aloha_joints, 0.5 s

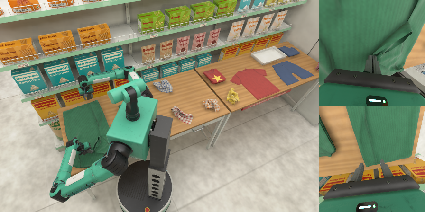R joints 60 54 -61 100 69 -96 91, 597 -345 1032, 4 -5 -100, 77 64 0, 50. L joints 53 27 -88 92 -98 70 11, 440 25 825, -34 -28 -90, -69 -58 44, 2. Torso joints 768. Base. Camera -222 634 2359, 13 -62 -77, -97 -25 4
[0.925, 0.469, -1.542, 1.613, -1.712, 1.219, 0.198, 0.02, 1.040, 0.934, -1.073, 1.743, 1.208, -1.673, 1.587, 0.46, 0.768, 0.000, 0.000, 0.000]

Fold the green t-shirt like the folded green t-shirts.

[0.942, 0.483, -1.532, 1.620, -1.695, 1.237, 0.190, 0.26, 1.040, 0.934, -1.073, 1.743, 1.208, -1.673, 1.587, 0.46, 0.768, 0.000, 0.000, 0.000]
